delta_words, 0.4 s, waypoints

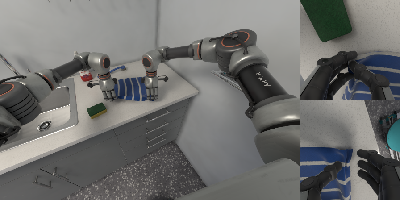R 7 499 544, 1 100 0, 14 0 -99, 29, tips 0 -24 145, 23 22 147, 0 23 147, -23 22 147. L -232 495 514, 0 100 0, -23 0 97, 0, tips 0 7 145, 23 4 143, 0 -9 148, -23 4 144. Base. Camera 683, 0 71 71, 100 0 0

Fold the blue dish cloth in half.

R left 1 down 8 away 6 tipnear 1 cw 3 tipleft 1 open 1t500499500i500501500m500500500r500501500 Lt500488494i500501500m500514494r500501499 B500500500
